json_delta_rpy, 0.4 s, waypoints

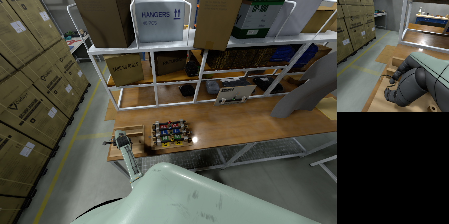R 606 -319 64, 44 24 -87, 48 -88 0, 8, tips 20 36 149, 21 75 151, 8 52 89, -13 48 80. Base. Head -69 49. Camera 58 -73 911, 24 -61 -75, -93 -36 0

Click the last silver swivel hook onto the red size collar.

{"arm": {"position": {"x": 8.5, "y": 6.1, "z": -18.6}, "grip": 0.00, "thumb": {"thumb_x": 0.1, "thumb_y": 6.2, "thumb_z": 0.0}, "index": {"index_x": 1.5, "index_y": -10.9, "index_z": 0.1}, "middle": {"middle_x": -0.2, "middle_y": -0.6, "middle_z": -0.6}, "ring": {"ring_x": 0.0, "ring_y": 0.5, "ring_z": 0.1}}, "base": {"forward": 0.0, "left": 0.1, "turn_left": 0.0}}
